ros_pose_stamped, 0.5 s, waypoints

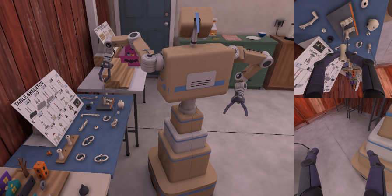R -113 -325 54, -65 56 -51, 74 62 -26, 126, tips 0 -74 146, 0 74 147. L 361 549 213, -35 31 -89, -64 -77 -2, 9, tips 0 13 145, 0 -13 146. Base. Camera -1024 586 881, 82 -23 -53, -27 -96 -1
right_pose: {position: {x: -0.1127, y: -0.3250, z: 0.0537}, orientation: {x: -0.424, y: -0.758, z: -0.100, w: 0.485}}
right_gripper: {position: 0.1261}
right_thumb: {thumb_x: 0.0000, thumb_y: -0.0744, thumb_z: 0.1461}
right_index: {index_x: 0.0000, index_y: 0.0737, index_z: 0.1467}
left_pose: {position: {x: 0.3613, y: 0.5486, z: 0.2134}, orientation: {x: -0.914, y: 0.327, z: 0.221, w: 0.089}}
left_gripper: {position: 0.0093}
left_thumb: {thumb_x: 0.0000, thumb_y: 0.0127, thumb_z: 0.1453}
left_index: {index_x: 0.0000, index_y: -0.0132, index_z: 0.1461}
base: {forward: 0.0000, left: 0.0000, turn_left: 0.000}

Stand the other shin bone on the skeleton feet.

right_pose: {position: {x: -0.1126, y: -0.3249, z: 0.0537}, orientation: {x: -0.424, y: -0.758, z: -0.100, w: 0.485}}
right_index: {index_x: 0.0000, index_y: 0.0736, index_z: 0.1468}
left_pose: {position: {x: 0.3615, y: 0.5476, z: 0.1298}, orientation: {x: -0.916, y: 0.327, z: 0.216, w: 0.091}}
left_gripper: {position: 0.0000}
left_thumb: {thumb_x: 0.0000, thumb_y: 0.0011, thumb_z: 0.1404}
left_index: {index_x: 0.0000, index_y: 0.0045, index_z: 0.1380}
